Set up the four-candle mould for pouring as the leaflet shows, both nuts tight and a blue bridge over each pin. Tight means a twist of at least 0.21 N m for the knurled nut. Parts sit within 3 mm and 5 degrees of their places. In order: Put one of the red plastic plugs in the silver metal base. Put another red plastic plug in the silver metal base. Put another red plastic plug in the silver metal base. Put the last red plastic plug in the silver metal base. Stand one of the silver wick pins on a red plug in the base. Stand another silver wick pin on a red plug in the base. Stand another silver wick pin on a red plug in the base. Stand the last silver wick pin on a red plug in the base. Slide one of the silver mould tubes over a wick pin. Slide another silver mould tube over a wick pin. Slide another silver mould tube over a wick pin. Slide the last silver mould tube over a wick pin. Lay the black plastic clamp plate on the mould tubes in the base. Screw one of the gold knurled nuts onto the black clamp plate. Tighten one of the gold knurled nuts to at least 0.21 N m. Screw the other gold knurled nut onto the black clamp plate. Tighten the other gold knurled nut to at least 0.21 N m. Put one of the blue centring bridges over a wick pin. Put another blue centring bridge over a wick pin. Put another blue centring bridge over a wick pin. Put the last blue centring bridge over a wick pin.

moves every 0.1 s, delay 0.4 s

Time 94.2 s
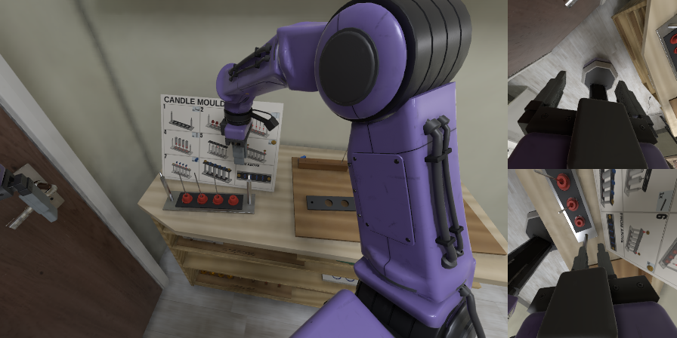C543 R495602370498600500525501597021e531514301 L398582299499600500583501556094e416513219 E466543

R567495524500516500500
R567496524500515499500
R567496525500515499500
R567497524500515499500
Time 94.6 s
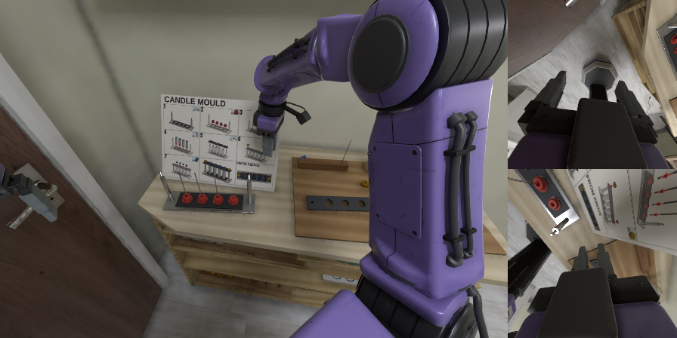C543 R516601377498600500541501591026e539513303 L398582299499600500583501556094e416513219 E466543

R568496524500516499500
R567495523500515499503
R567494523500515499500
R566495523501515499496
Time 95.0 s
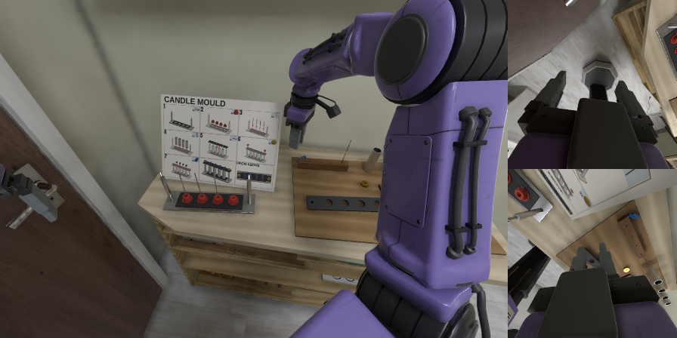C543 R537599385498600500555501583026e547515308 L398582299499600500583501556094e416513219 E466543

R566496523501515499497
R563500522501515500500
R559504521500514500500
R544512516500510500500
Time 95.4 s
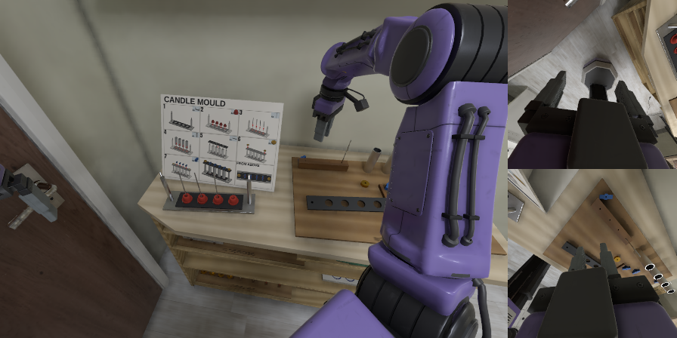C543 R558598393499600499568501573029e555519313 L398582299499600500583501556094e416513219 E466543

R527518510500506499500
R512516504
hold
hold
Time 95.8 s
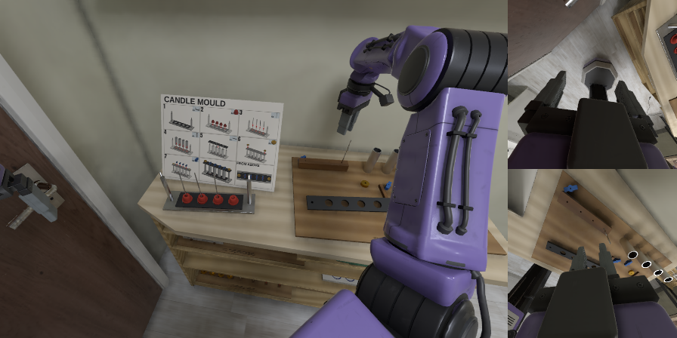C543 R578598400498600500579501561026e563527320 L398582299499600500583501556094e416513219 E466543

hold
hold
hold
hold
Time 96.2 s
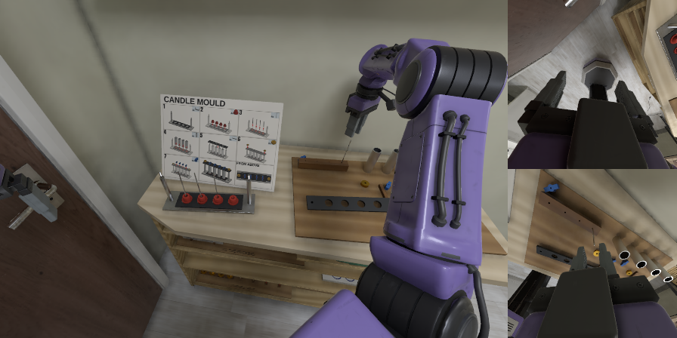C543 R583602401499600500581501558026e564529322 L398582299499600500583501556094e416513219 E466543

hold
R501507500
R501515500
R502522501
R501525501e497507506
R500524501
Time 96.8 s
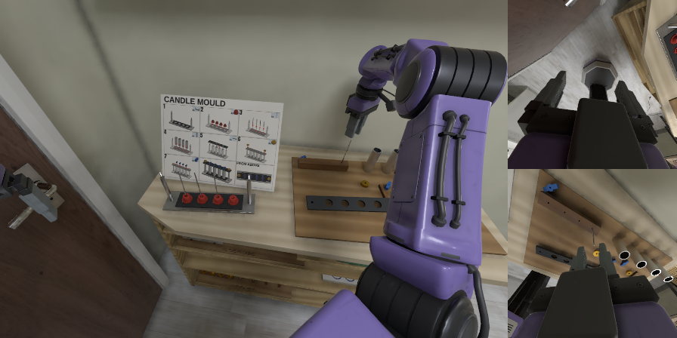C543 R583602401499600500581500558026e564529322 L398582299499600500583501556094e416513219 E466543

R500521500
R500514500
hold
hold
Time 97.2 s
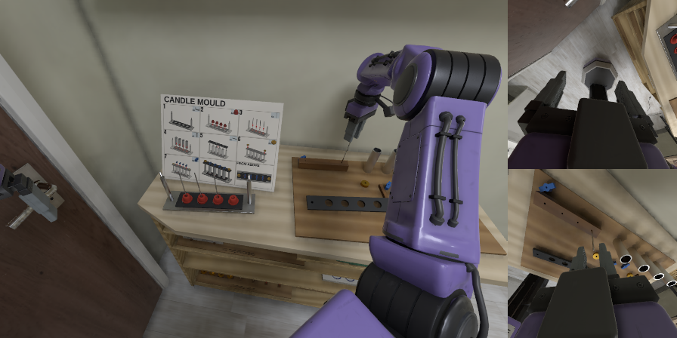C543 R583609402499600500581501558026e563531324 L398582299499600500583501556094e416513219 E466543

hold
hold
R500500500500500500474
hold
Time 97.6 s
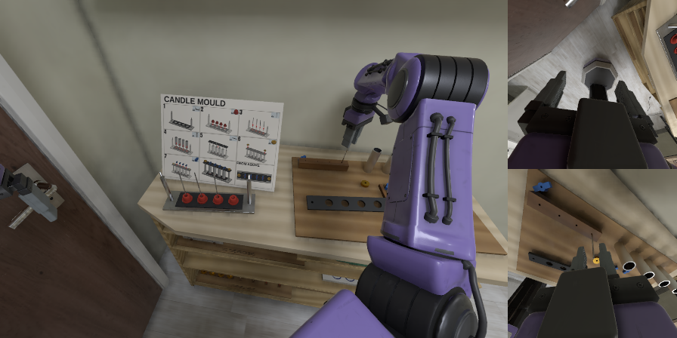C543 R583613402499600500581501558026e563532325 L398582299499600500583501556094e416513219 E466543

hold
hold
R500500500
hold
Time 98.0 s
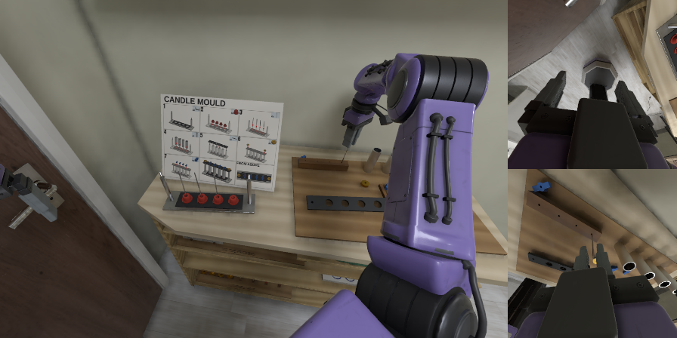C543 R583613402499600500581501558002e563532325 L398582299499600500583501556094e416513219 E466543

hold
R500491500
R501481500
R501467500
R498461497501499500500
R485468485501495500500
R469480472500491500500
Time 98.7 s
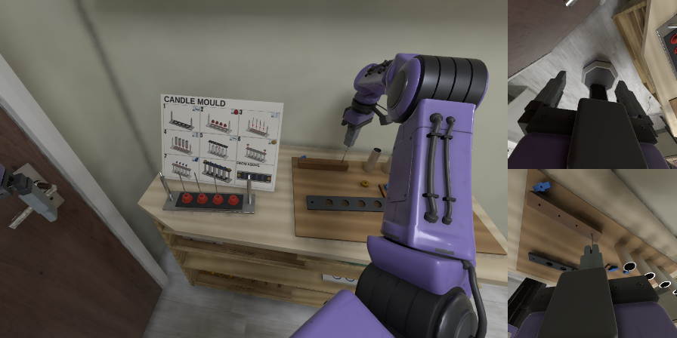C543 R583612402499600500581501558002e563532324 L398582299499600500583501556094e416513219 E466543

R456492459500487500500
R451497453499485500500
R448499449499484500500e473466459
R446500448499483500500e461470460
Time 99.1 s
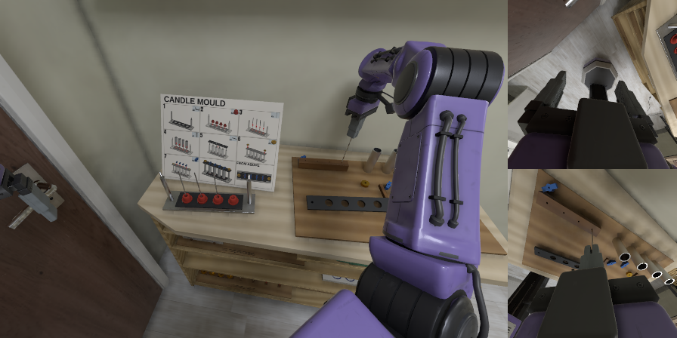C543 R581602400499600501580500560002e562525319 L398582299499600500583501556094e416513219 E466543

R444501448499483500500e448475460
R443502449499483500500e441482460
R441501451499484500500e438488459
R441500453499483500500e444493458
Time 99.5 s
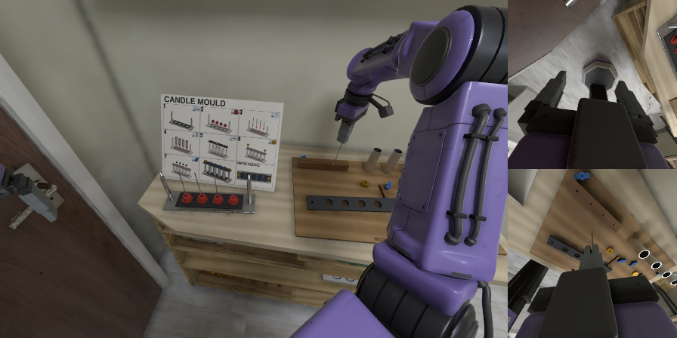C543 R566601386499600501569500572002e554514306 L398582299499600499583501556094e416513219 E466543

R440500455499483501500e456495458
R439500458499483501500
R436500462499483501500
R434500466499483501500e487498469
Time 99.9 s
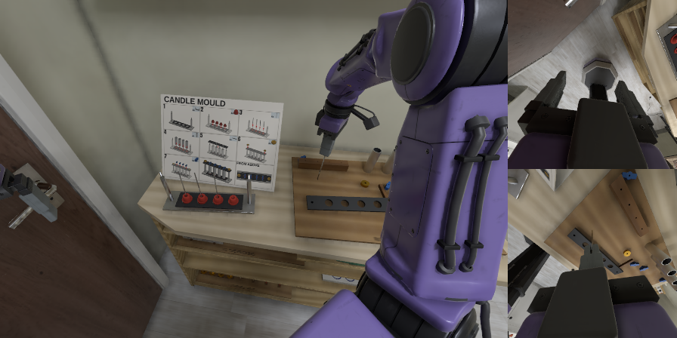C543 R548601370500600501555499583002e535509293 L398582299499600499583501556094e416513219 E466543

R431501474499483500500
R428501482499483501500
R426502491499483501500e492503503
R425503499499484501500e493505514
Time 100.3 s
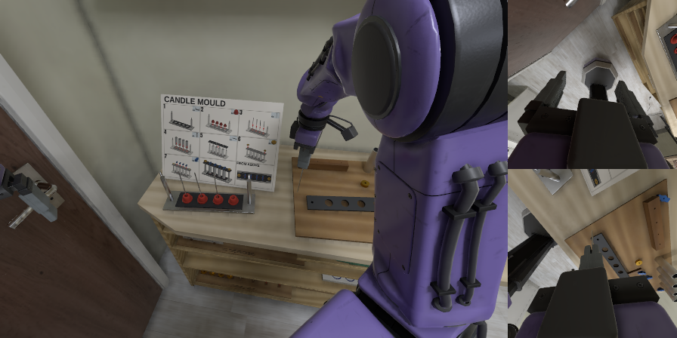C543 R529601357499600501539500592002e526508280 L398582299499600500583501556094e416513219 E466543

R427503504500485501500e496506524
R431503507500486501500e492509527
R444505507500489501500
R460507506500492501500
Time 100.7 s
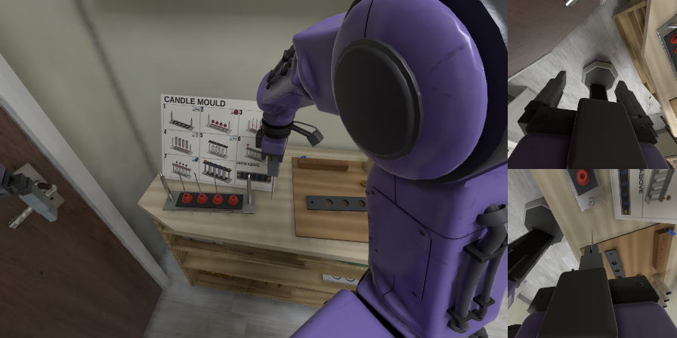C543 R507601352500600500522500598002e523509279 L398582299499600500583501556094e416513219 E466543

R476507503
hold
hold
hold
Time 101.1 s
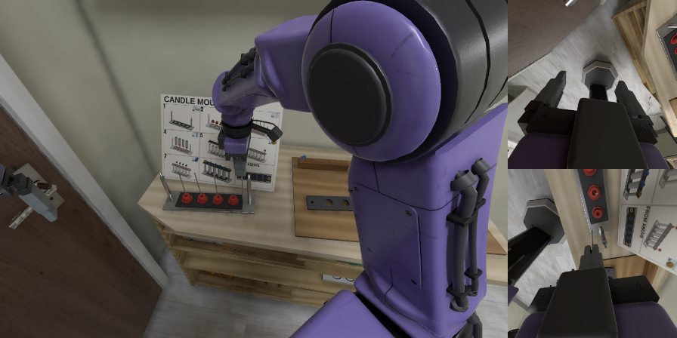C543 R487602354500600500508500600002e520512286 L398582299499600500583501556094e416513219 E466543

hold
hold
hold
R500502507
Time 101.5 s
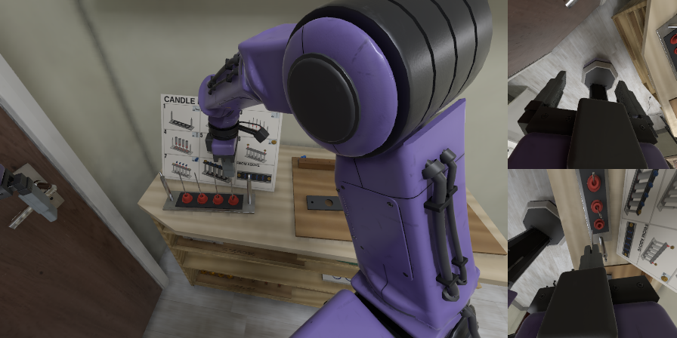C543 R483604354499600500505500600002e519513287 L398582299499600500583501556094e416513219 E466543

R499504513
R499505517
R498506517
R498507513
R499509507
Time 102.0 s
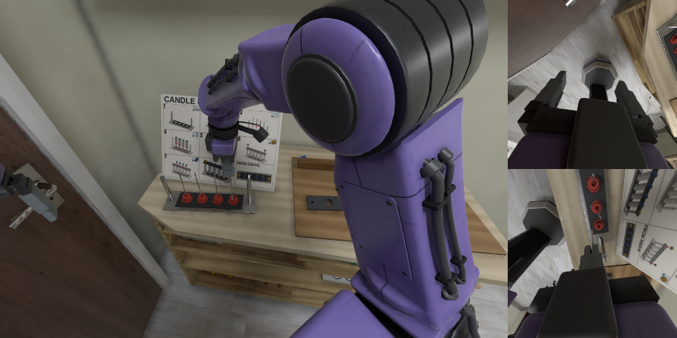C543 R483604356499600500505500600002e519513289 L398582299499600500583501556094e416513219 E466543

R500513503
R501517501
R501520500
R501519500
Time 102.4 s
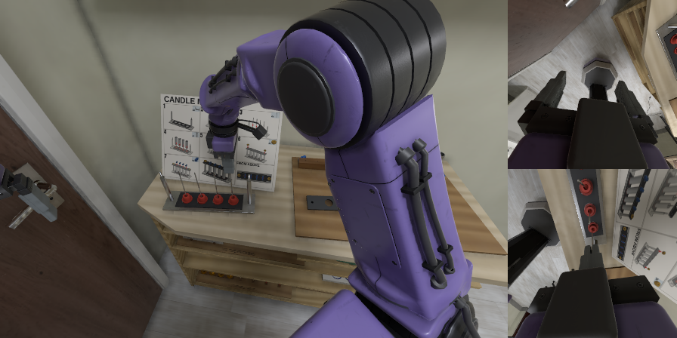C543 R482606360499600499505501600002e518515293 L398582299499600500583501556094e416513219 E466543

R500514499
hold
R500503499
hold
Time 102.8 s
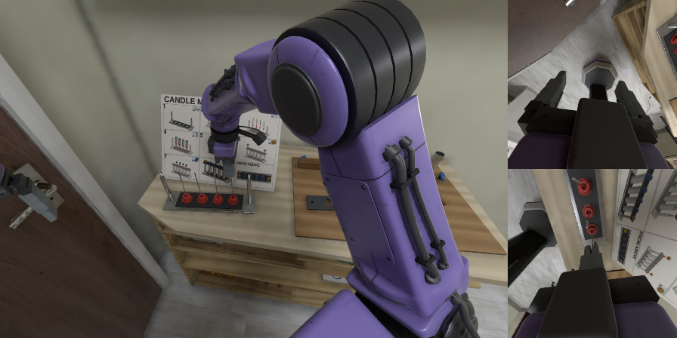C543 R482612360499600499505501600002e517517295 L398582299499600500583501556094e416513219 E466543

hold
hold
hold
R500500500500500500518
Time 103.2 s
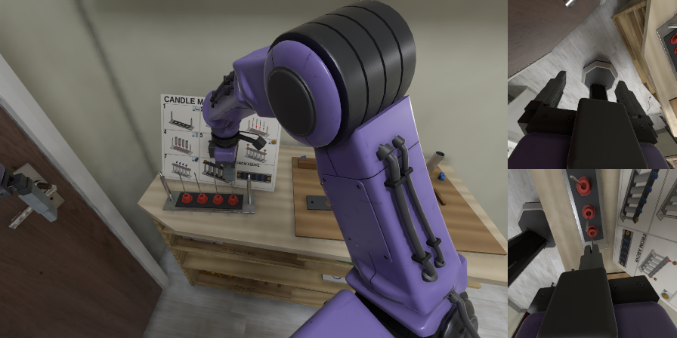C543 R482614360499600500505500600002e516517296 L398582299499600500583501556094e416513219 E466543

hold
hold
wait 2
R500495500
R500490501
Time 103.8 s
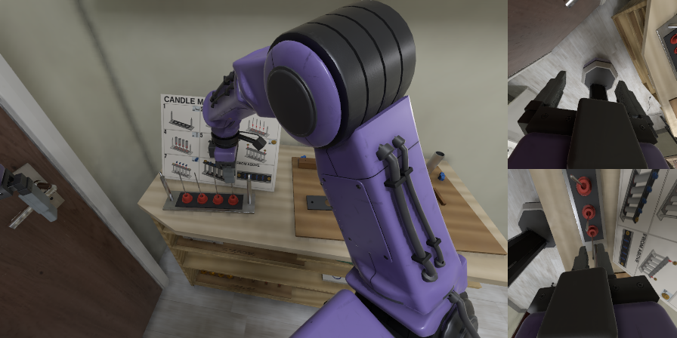C543 R482614360499600500505500600020e516517295 L398582299499600500583501556094e416513219 E466543

R500484501
R503480501500501500505
R518478502500506500500e509492491
R536479505500511500500e514489490
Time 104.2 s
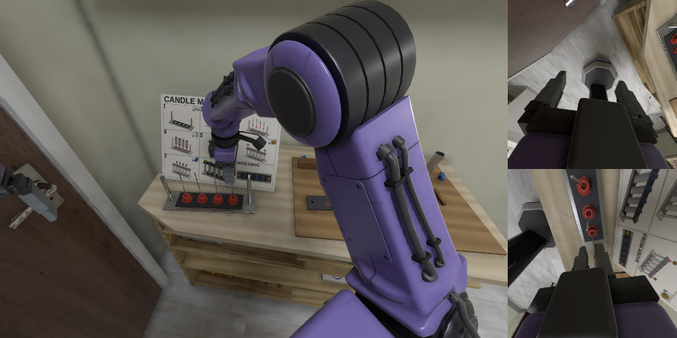C543 R482613360499600500505500600020e516517295 L398582299499600500583501556094e416513219 E466543

R553485508500517500500e519488492
R564492510500520500500e521489496
R569498512500521500500e521492500
R571501513500522500505e521494504
